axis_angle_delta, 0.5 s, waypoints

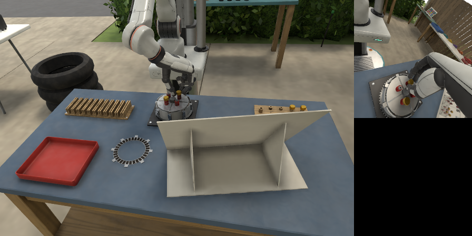R 507 129 105, 0 1 -100, -62 79 0, 19, tips 21 46 176, 33 87 178, 9 87 177, -14 57 94, -30 55 85. Base. Camera 1304 316 636, -75 -19 -64, -19 98 -7

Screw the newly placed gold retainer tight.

position: -0.1 -0.1 -0.2; rotation: -0.33 0.60 0.73 1.8; gripper: 1.9; thumb: 0.0 -0.1 0.0; middle: 0.0 -0.1 0.0; ring: 0.0 0.1 -0.1; little: 0.0 0.0 0.0
base: 0.0 0.0 0.0
